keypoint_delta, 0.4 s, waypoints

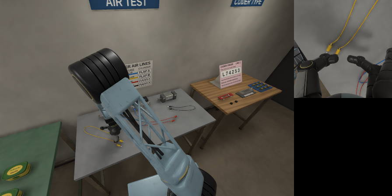R -239 832 502, -3 99 11, -11 -11 99, 23, tips 0 -24 158, 30 125 157, 0 22 160, -30 123 159. Base. Camera 915, 0 65 76, 100 0 0

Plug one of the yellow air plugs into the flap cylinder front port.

R487530472511498480541505479t500500500i500500500m500500500r500503497
